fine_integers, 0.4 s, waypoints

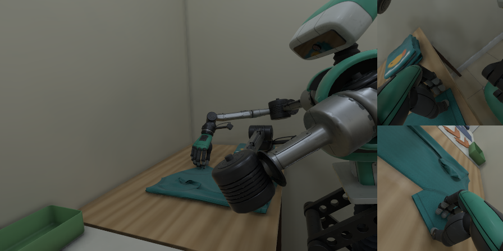R 564 -196 821, 5 0 -100, 10 99 0, 29, tips 14 25 124, 21 69 126, 4 70 125, -13 70 122, -28 72 109. L 266 -94 822, -1 -3 -100, 10 99 -3, 19, tips 15 -30 124, 21 -64 125, 4 -64 125, -12 -65 122, -28 -67 109. Base. Camera 205 773 1160, 40 -90 -15, -92 -40 -6
56428,-19550,82056,1604,30909,-1,2950,1441,2476,12445,2137,6879,12562,363,6971,12525,-1259,6993,12179,-2751,7152,10939,26631,-9397,82208,-1519,-31335,494,1946,1520,-2951,12447,2051,-6379,12544,421,-6415,12523,-1249,-6461,12156,-2754,-6672,10914,0,0,0

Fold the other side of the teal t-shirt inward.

56573,-19284,81250,1617,30999,477,2935,1453,2452,12448,2132,6800,12559,366,6978,12522,-1256,7000,12176,-2746,7170,10939,26704,-9340,81358,-1514,-31368,594,1962,1505,-2867,12449,2054,-6374,12545,419,-6410,12526,-1251,-6456,12158,-2746,-6659,10912,-16,-5,1
